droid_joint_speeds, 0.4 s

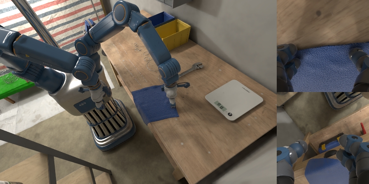R joints -38 43 5 99 -22 55 -89, 380 120 106, 0 0 -100, -84 54 0, 50, tips 0 -37 116, 16 35 118, -15 35 117. L joints 38 41 20 81 136 -56 -28, 505 445 24, 2 10 -100, 88 -47 -2, 84, tips 0 55 116, 15 -52 118, -15 -52 117. Torso joints 160. Camera 825 170 642, -58 18 -80, 47 87 -14

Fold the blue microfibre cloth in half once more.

[0.00, 0.00, 0.00, 0.00, 0.00, 0.00, 0.00, 0.56, 0.000, 0.000, 0.000, 0.000, 0.000, 0.000, 0.000, 0.000, 0.000, 0.13, 0.05, 0.07, -0.15, 0.00, -0.03, -0.40, 0.37, 0.000, -0.013, 0.000, 0.000, 0.011, 0.000, 0.000, 0.010, 0.000, 0.000]
